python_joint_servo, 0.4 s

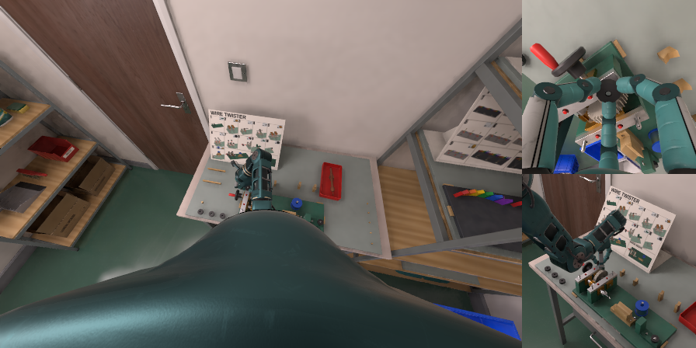R joints -4 20 75 40 -102 83, 471 95 124, 0 0 -100, 29 -96 0, 21, tips 0 -19 151, 16 9 151, -16 9 151. Torso joints 841. Base. Camera 96 4 919, 50 3 -87, 7 -100 0
arm.servo_j([-0.068, 0.348, 1.310, 0.696, -1.787, 1.453])
arm.gripper.move(0.021)
arm.move_thumb(0.000, -0.019, 0.151)
arm.move_index(0.016, 0.009, 0.151)
arm.move_middle(-0.016, 0.009, 0.151)
torso.move(0.841)
base.move(0.000, 0.000, 0.000)

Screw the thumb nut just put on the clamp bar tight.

arm.servo_j([-0.084, 0.199, 1.533, 0.624, -1.410, 2.031])
arm.gripper.move(0.022)
arm.move_thumb(0.000, 0.013, 0.131)
arm.move_index(-0.020, -0.012, 0.121)
arm.move_middle(0.020, -0.012, 0.120)
